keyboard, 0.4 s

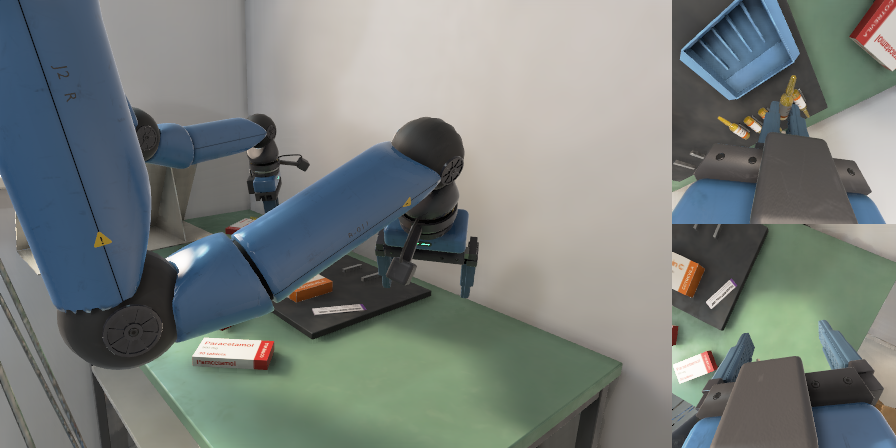R 127 260 637, 14 84 52, 96 0 -27, 94. L -145 331 1177, 11 98 19, 3 -19 98, 15. Base. Camera 405, 1 28 96, 100 -2 0

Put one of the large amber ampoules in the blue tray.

L> a19 s7 k2 e31 j14 x3
